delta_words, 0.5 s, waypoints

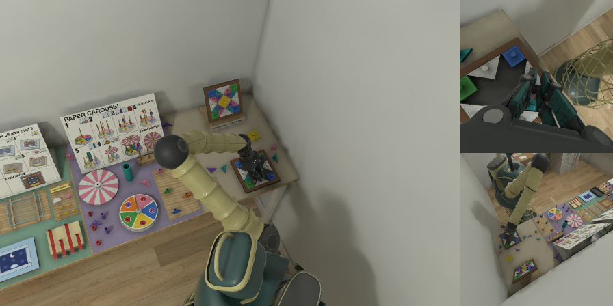R 288 1587 834, 45 86 -24, -47 0 -89, 10. Base. Camera 2452, 8 85 51, 100 -10 0

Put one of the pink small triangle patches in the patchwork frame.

R down 5 tipaway 0 close 10 B500500500
